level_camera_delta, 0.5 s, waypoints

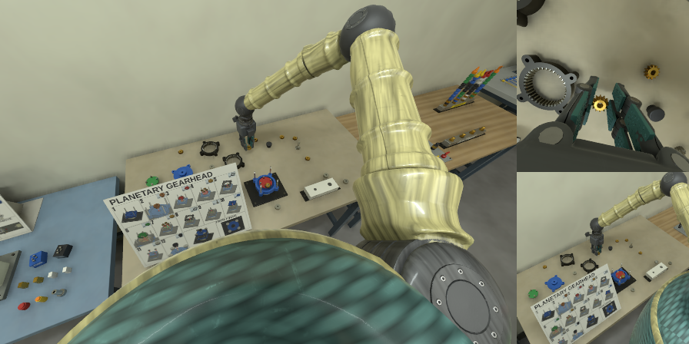R -58 725 719, -1 100 1, 86 0 51, 26. Base. Head -21 53. Camera 787, 0 80 60, 100 0 0

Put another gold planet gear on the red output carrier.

R567419329498521500474 B500500500
